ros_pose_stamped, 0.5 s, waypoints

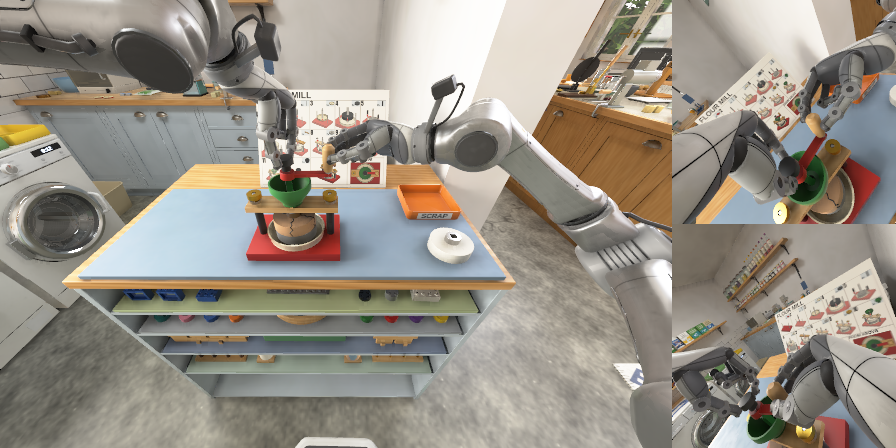R 548 14 221, -14 93 -34, 99 15 0, 17, tips 15 31 134, 26 65 136, 6 63 135, -11 47 60. L 532 103 222, -1 -1 -100, -95 30 1, 15, tips 15 -30 134, 17 -72 135, 7 -49 68, -12 -46 60. Camera 141 2 385, 77 1 -63, 2 -100 0
right_pose: {position: {x: 0.5483, y: 0.0138, z: 0.2213}, orientation: {x: -0.532, y: -0.623, z: -0.375, w: 0.435}}
right_gripper: {position: 0.0171}
right_thumb: {thumb_x: 0.0153, thumb_y: 0.0308, thumb_z: 0.1338}
right_index: {index_x: 0.0256, index_y: 0.0650, index_z: 0.1355}
right_middle: {middle_x: 0.0063, middle_y: 0.0633, middle_z: 0.1353}
right_ring: {ring_x: -0.0107, ring_y: 0.0469, ring_z: 0.0602}
left_pose: {position: {x: 0.5317, y: 0.1033, z: 0.2215}, orientation: {x: 0.590, y: -0.808, z: -0.002, w: 0.007}}
left_gripper: {position: 0.0145}
left_thumb: {thumb_x: 0.0151, thumb_y: -0.0296, thumb_z: 0.1343}
left_index: {index_x: 0.0172, index_y: -0.0716, index_z: 0.1353}
left_middle: {middle_x: 0.0068, middle_y: -0.0491, middle_z: 0.0677}
left_ring: {ring_x: -0.0115, ring_y: -0.0463, ring_z: 0.0601}

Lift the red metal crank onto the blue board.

right_pose: {position: {x: 0.5480, y: 0.0138, z: 0.2211}, orientation: {x: -0.532, y: -0.622, z: -0.375, w: 0.435}}
right_gripper: {position: 0.0023}
right_thumb: {thumb_x: 0.0164, thumb_y: 0.0419, thumb_z: 0.1308}
right_index: {index_x: 0.0243, index_y: 0.0580, index_z: 0.1335}
right_middle: {middle_x: 0.0062, middle_y: 0.0591, middle_z: 0.1339}
right_ring: {ring_x: -0.0106, ring_y: 0.0462, ring_z: 0.0605}
left_pose: {position: {x: 0.5325, y: 0.1015, z: 0.2227}, orientation: {x: 0.791, y: -0.611, z: 0.000, w: 0.000}}
left_gripper: {position: 0.0000}
left_thumb: {thumb_x: 0.0161, thumb_y: -0.0426, thumb_z: 0.1311}
left_index: {index_x: 0.0178, index_y: -0.0625, index_z: 0.1330}
left_middle: {middle_x: 0.0068, middle_y: -0.0491, middle_z: 0.0676}
left_ring: {ring_x: -0.0116, ring_y: -0.0464, ring_z: 0.0599}
